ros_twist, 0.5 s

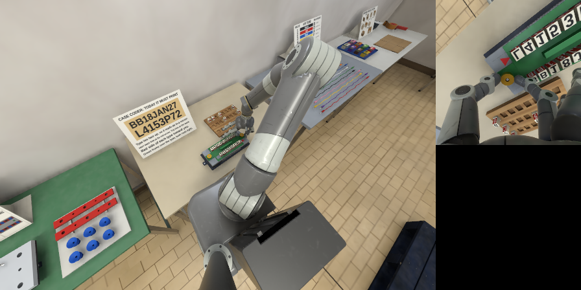R 424 -309 73, 0 0 -100, 51 86 0, 27, tips 0 -28 176, 30 124 157, 0 22 178, -30 124 157. Base. Camera -1 122 872, 46 -26 -85, -50 -87 0

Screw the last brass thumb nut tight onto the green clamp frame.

twist: {linear: {x: 0.001, y: -0.001, z: 0.000}, angular: {x: 0.00, y: 0.00, z: -1.14}}
gripper: {position: 0.008}
thumb: {thumb_x: 0.000, thumb_y: 0.038, thumb_z: -0.015}
index: {index_x: 0.000, index_y: -0.024, index_z: 0.019}
middle: {middle_x: 0.000, middle_y: -0.051, middle_z: -0.024}
ring: {ring_x: 0.000, ring_y: -0.025, ring_z: 0.019}
cmd_vel: {linear: {x: 0.000, y: 0.000}, angular: {z: 0.000}}
